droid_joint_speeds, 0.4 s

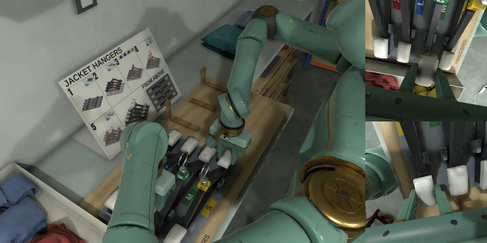R joints 107 8 -111 115 112 -81 38, 348 7 86, 0 0 -100, 100 1 0, 33. L joints 106 65 -97 123 125 -106 0, 414 285 161, 0 0 -100, -100 2 0, 33. Torso joints 289. Base. Camera 132 580 807, 40 -60 -69, -84 -54 -1

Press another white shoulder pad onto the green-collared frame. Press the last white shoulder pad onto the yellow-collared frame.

[0.00, 0.00, 0.00, 0.00, 0.00, 0.00, 0.00, 1.00, -0.31, -0.01, -0.04, -0.05, -0.40, 0.26, -0.11, 0.79, 0.000, 0.000, 0.000, 0.000]
